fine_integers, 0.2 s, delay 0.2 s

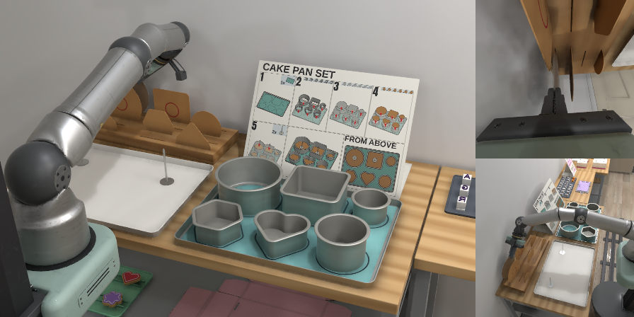R 800 224 995, 17 68 -72, -98 16 -8, 2. Base. Camera -776 -733 1736, 81 33 -49, 36 -93 -3
80026,22430,99530,-16162,18351,5668,203,0,0,0

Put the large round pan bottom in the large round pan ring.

80127,22218,100540,-16060,18301,5518,30,1,7,1
